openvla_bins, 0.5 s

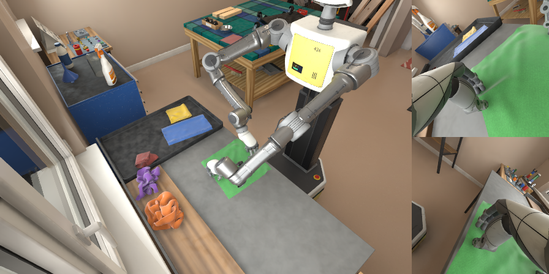R 253 89 1348, 8 70 71, 55 57 -61, 28, tips 15 28 135, 25 71 136, 6 72 136, -11 69 132. L 58 202 1257, 7 69 72, 53 59 -62, 23, tips 15 -30 135, 25 -69 136, 6 -69 136, -11 -71 131. Base. Camera 1061, -7 -69 -72

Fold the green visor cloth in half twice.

128 129 128 128 128 128 18 129 133 129 128 121 128 128 121 128 128 120 128 128 128 128 128 128 128 12 129 123 128 128 135 128 128 134 127 128 134 128 128 128 128
